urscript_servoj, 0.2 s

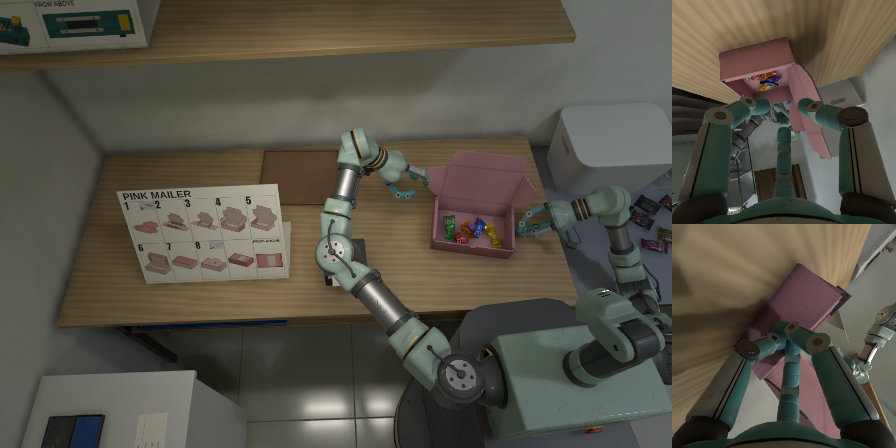R joints 35 29 -11 109 -127 115 98, 471 -114 55, 6 85 -53, -4 53 85, 3, tips 0 1 145, 10 -10 146, 12 6 139. L joints 90 38 -68 63 -95 113 -1, 584 178 179, -9 -70 -70, 99 2 -15, 37, tips 0 27 146, 23 -14 147, -23 -13 147. Torso joints 248. Base. Camera -106 439 1192, 50 -2 -86, -11 -99 -4
servoj([0.6092, 0.5053, -0.1868, 1.9011, -2.2115, 1.9998, 1.7183]) # right
rq_move(249) # right
set_thumb([0.000, 0.001, 0.145]) # right
set_index([0.010, -0.010, 0.146]) # right
set_middle([0.012, 0.006, 0.139]) # right
servoj([1.5665, 0.6638, -1.1872, 1.0974, -1.6551, 1.9803, -0.0135]) # left
rq_move(188) # left
set_thumb([0.000, 0.027, 0.146]) # left
set_index([0.023, -0.014, 0.147]) # left
set_middle([-0.023, -0.013, 0.147]) # left
set_torso([0.248])
set_base([0.000, 0.000, 0.0000])

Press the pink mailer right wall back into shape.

servoj([0.6540, 0.5387, -0.1937, 1.9562, -2.1885, 2.0454, 1.7293]) # right
rq_move(255) # right
set_thumb([0.000, -0.005, 0.146]) # right
set_index([0.007, 0.001, 0.146]) # right
set_middle([-0.004, 0.006, 0.147]) # right
servoj([1.5676, 0.7063, -1.1279, 1.1403, -1.6247, 1.9543, 0.1963]) # left
rq_move(194) # left
set_thumb([0.000, 0.025, 0.146]) # left
set_index([0.020, -0.012, 0.146]) # left
set_middle([-0.020, -0.012, 0.146]) # left
